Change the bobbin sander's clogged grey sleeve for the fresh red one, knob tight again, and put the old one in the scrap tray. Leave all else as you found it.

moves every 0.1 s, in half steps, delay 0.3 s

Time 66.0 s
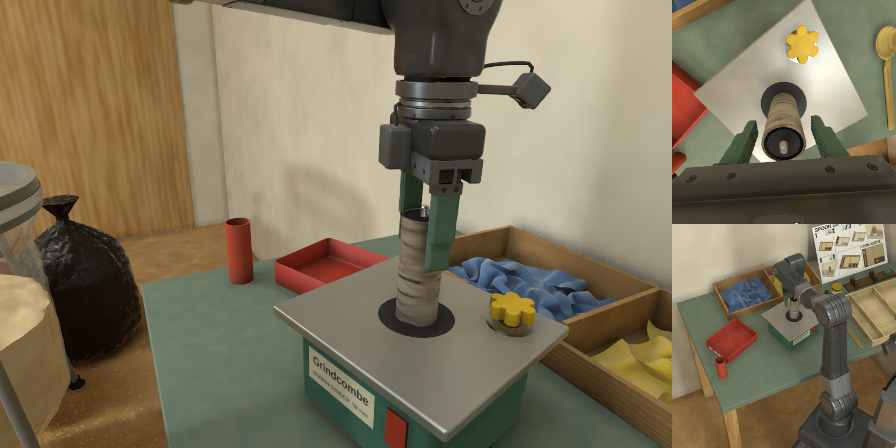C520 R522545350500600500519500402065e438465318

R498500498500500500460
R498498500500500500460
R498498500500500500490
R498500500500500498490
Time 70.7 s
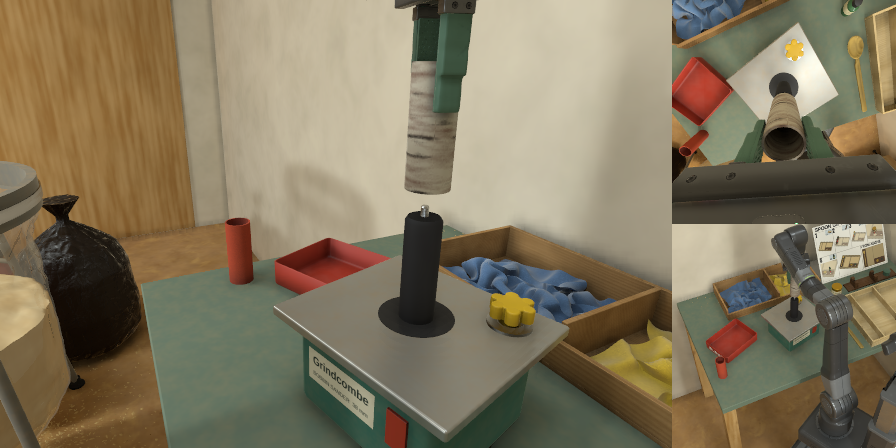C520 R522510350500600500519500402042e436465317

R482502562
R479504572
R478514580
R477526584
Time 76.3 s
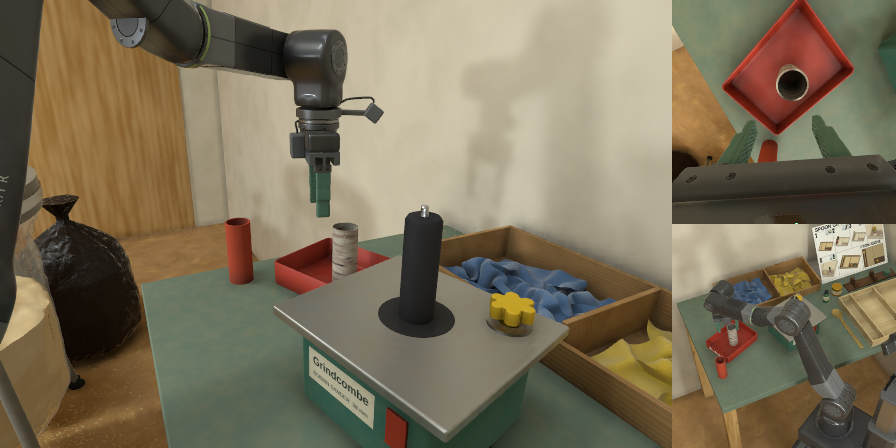C520 R491558423500600500519500402067e438476351

R431500507
R439500506
R445502504
R453504505
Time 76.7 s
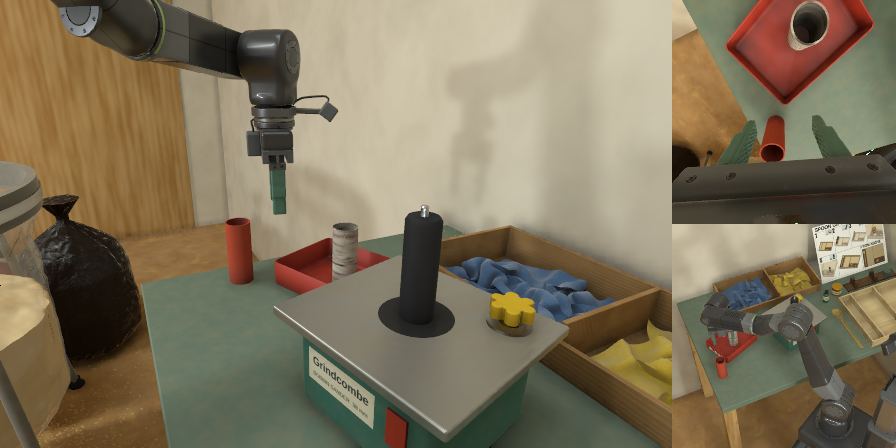C520 R474558426500600499519499402067e430473349

R461510504
R474516503
R484518500
R492518499
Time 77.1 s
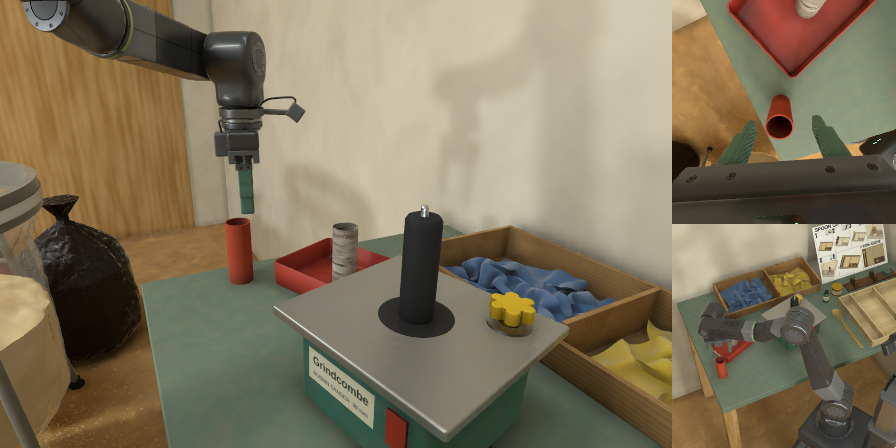C520 R462559428500600499519499402067e425472347

R496514498
hold
hold
R500500498
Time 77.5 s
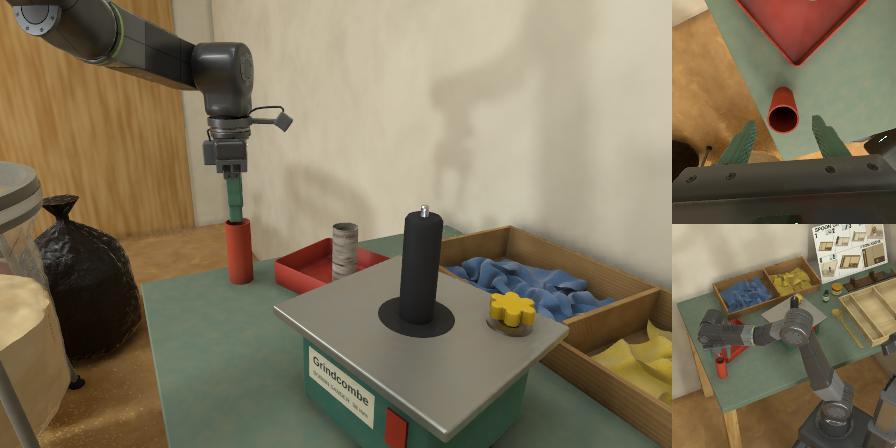C520 R458563428500600499519499402067e424472348

hold
hold
hold
R500506498
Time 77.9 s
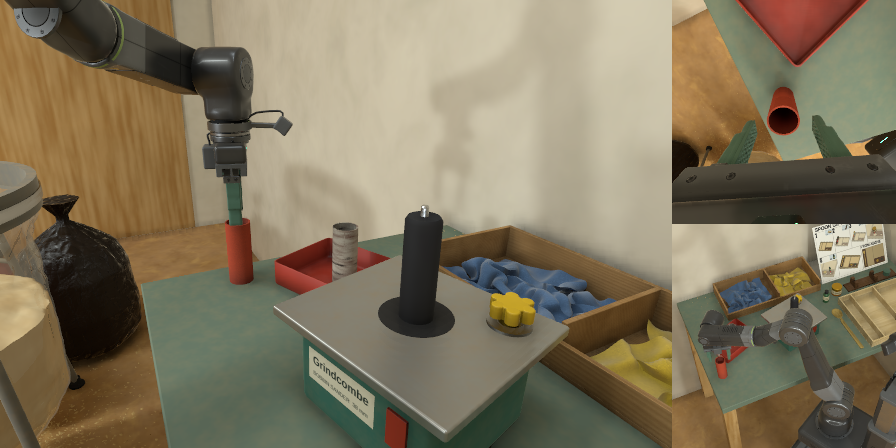C520 R458564428500600499519499402067e424472349

R502516500
R502524500
R500530498
R500532496
R500530498500500500491
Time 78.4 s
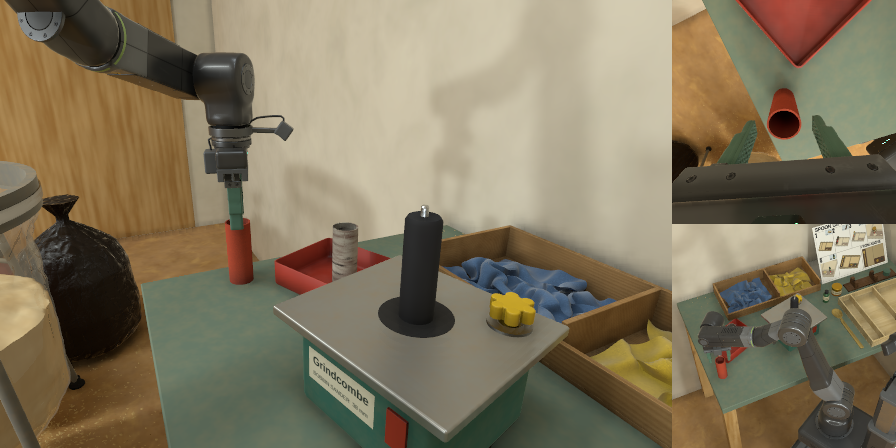C520 R458567429500600500519500402067e424473350

R500524498
R498516498502500500482
R498508498
R500502498500500500500
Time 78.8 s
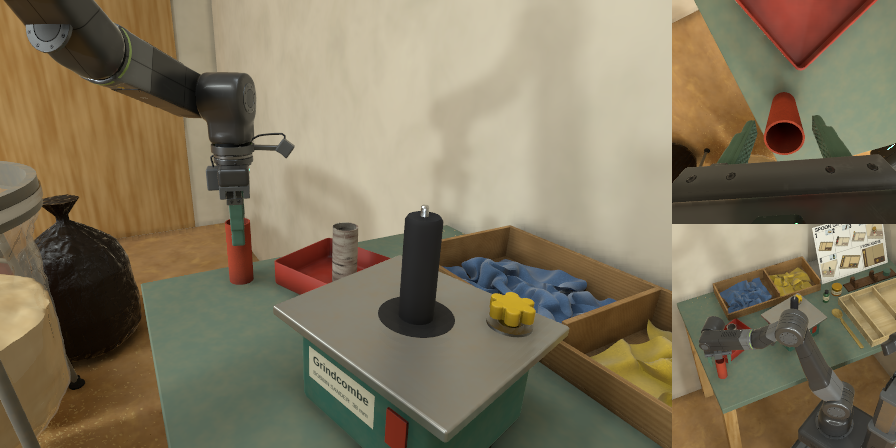C520 R458574429500600499519499402067e425474352

R500500498
hold
R498498496500500500460
R500498496500500500460
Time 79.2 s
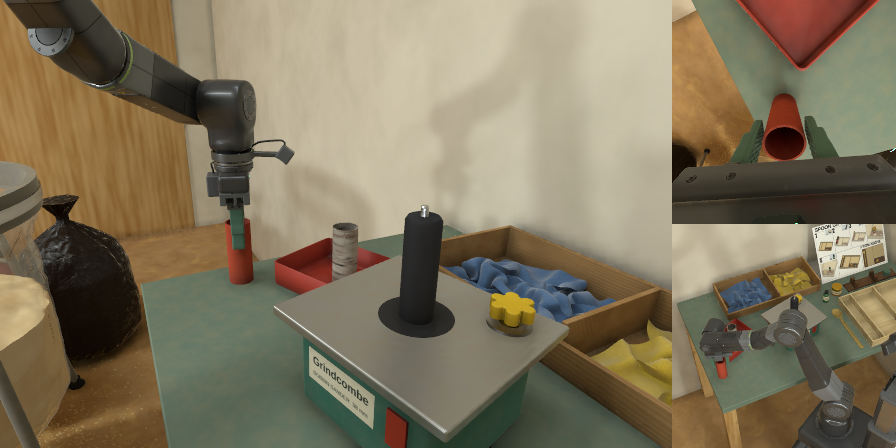C520 R458576429500600500519500402049e425474353

R500498498500500500490
R500498498500500500490
R498498498500500500490
hold
R500498498
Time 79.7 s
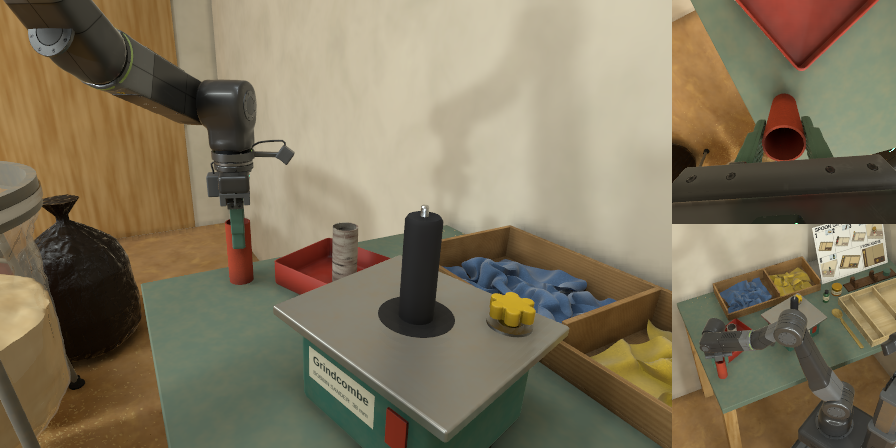C520 R458576429500600499519499402042e425474353

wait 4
R500486498
R500472498
R500458498
R500448496
R502438496
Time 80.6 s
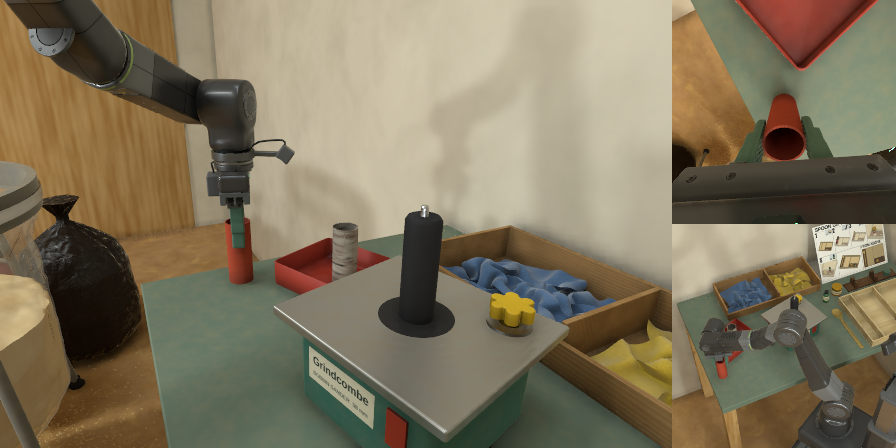C520 R458575429500600499519499402042e425474353

R507428495
R509418487
R512414479
R519416468
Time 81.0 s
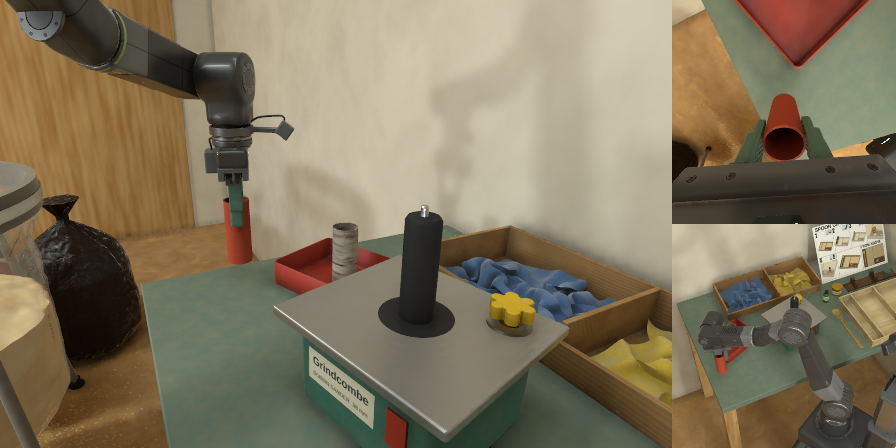C520 R458564428500600499519499402042e424472349

R529426455
R540438442
R551448433
R553456431
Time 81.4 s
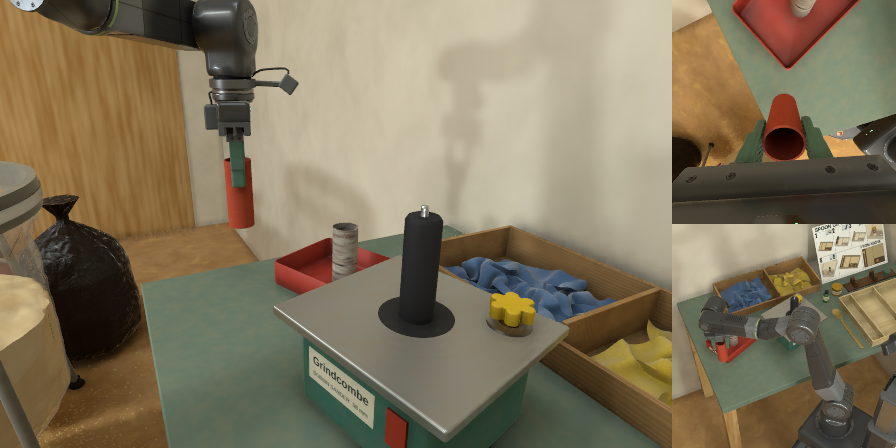C520 R461546424500600500519500402042e424469341

R551462433
R551462435
R553460435
R554460439
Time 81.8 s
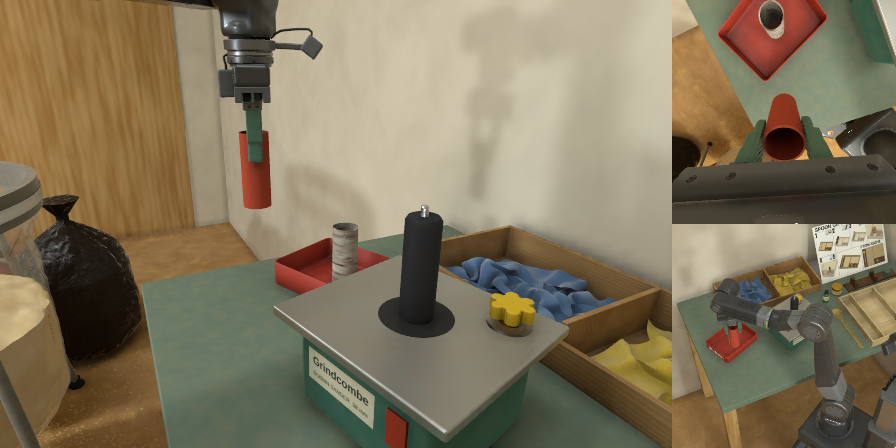C520 R472534411499600500519500402042e425466331

R552460439
R551458437
R553458433
R553460433
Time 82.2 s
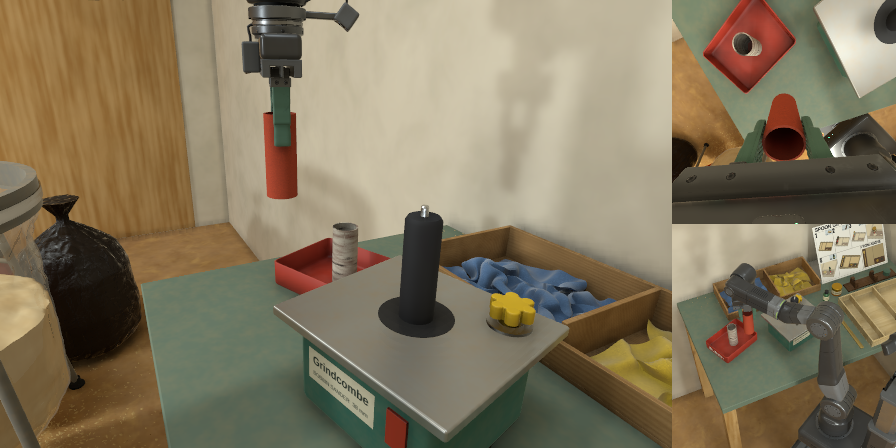C520 R483526397500600500519500402042e426464324

R553462435
R553464437
R551470437
R547476436
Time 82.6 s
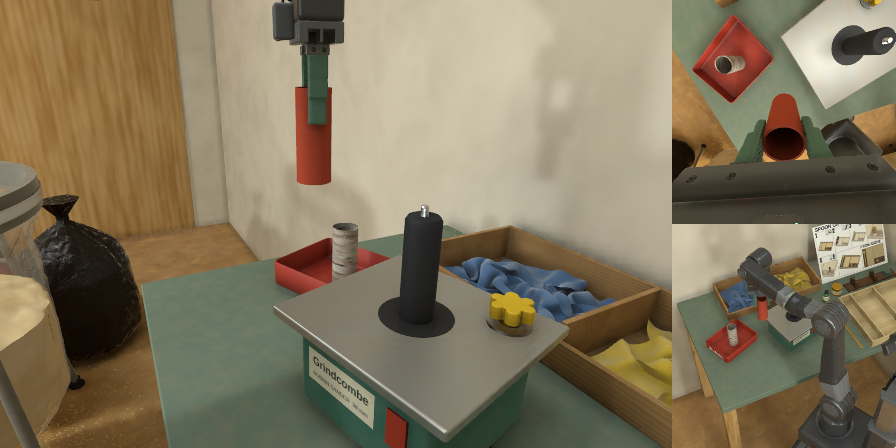C520 R495517382499600500519500402042e427464320

R544484440
R544494446
R543498452
R536500457
